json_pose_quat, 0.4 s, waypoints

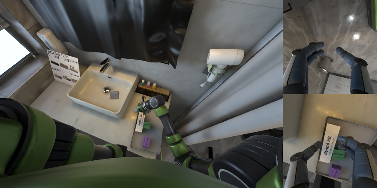R 386 28 913, 13 8 -99, 22 -97 -5, 41, tips 0 -30 146, 12 28 146, -12 28 146. L 47 480 743, 0 34 -94, -51 -81 -30, 30, tips 0 24 145, 12 -23 146, -12 -23 146. Base. Camera 97 7 1692, 49 5 -87, 9 -100 0
{"right": {"position": [0.386, 0.028, 0.913], "rotation": [0.035, -0.991, -0.110, -0.071], "gripper": 0.041, "thumb": [0.000, -0.030, 0.146], "index": [0.012, 0.028, 0.146], "middle": [-0.012, 0.028, 0.146]}, "left": {"position": [0.047, 0.480, 0.743], "rotation": [0.168, -0.949, 0.262, 0.046], "gripper": 0.030, "thumb": [0.000, 0.024, 0.145], "index": [0.012, -0.023, 0.146], "middle": [-0.012, -0.023, 0.146]}, "base": [0.000, 0.000, 0.000]}

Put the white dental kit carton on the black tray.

{"right": {"position": [0.373, 0.030, 0.904], "rotation": [0.011, -0.999, 0.047, -0.003], "index": [0.012, 0.029, 0.146]}, "left": {"middle": [-0.012, -0.022, 0.146]}}
